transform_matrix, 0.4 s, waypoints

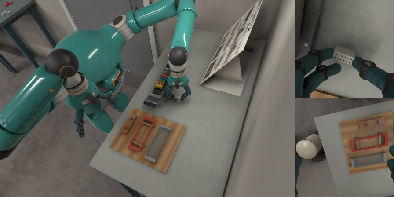R 373 -233 260, 0 0 -100, 0 100 0, 126, tips 0 -75 146, 12 74 147, -12 74 147. L 468 103 31, 2 -10 -99, 89 45 -3, 19, tips 0 19 144, 12 -23 147, -12 -12 143. Base. Camera 785 -373 793, -45 42 -79, 80 58 -15
right matrix: -1.000 0.001 -0.001 0.373 0.001 1.000 0.001 -0.233 0.001 0.001 -1.000 0.260; gripper: 0.126; thumb: 0.000 -0.075 0.146; index: 0.012 0.074 0.147; middle: -0.012 0.074 0.147
left matrix: -0.450 0.893 0.021 0.468 0.888 0.450 -0.099 0.103 -0.098 -0.026 -0.995 0.031; gripper: 0.019; thumb: 0.000 0.019 0.144; index: 0.012 -0.023 0.147; middle: -0.012 -0.012 0.143
base: 0.000 0.000 0.000

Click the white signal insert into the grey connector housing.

left matrix: -0.450 0.893 0.021 0.468 0.888 0.450 -0.099 0.103 -0.098 -0.026 -0.995 0.036; gripper: 0.002; thumb: 0.000 0.005 0.140; index: 0.012 -0.003 0.141; middle: -0.012 -0.008 0.143
